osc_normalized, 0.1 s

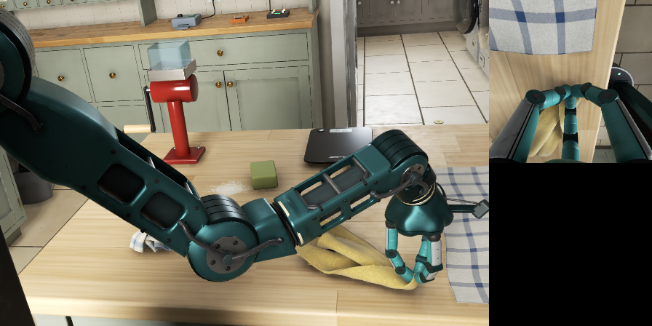R 370 -449 912, 0 0 -100, -86 51 0, 0, tips 0 -7 153, 7 4 150, -8 5 154. Camera -380 -378 1466, 88 23 -41, 20 -97 -11

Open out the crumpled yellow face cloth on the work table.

[0.006, 0.001, 0.031, 0.000, 0.000, 0.000, -0.19, 0.000, -0.208, -0.013, 0.164, 0.094, -0.006, -0.209, 0.120, -0.006]
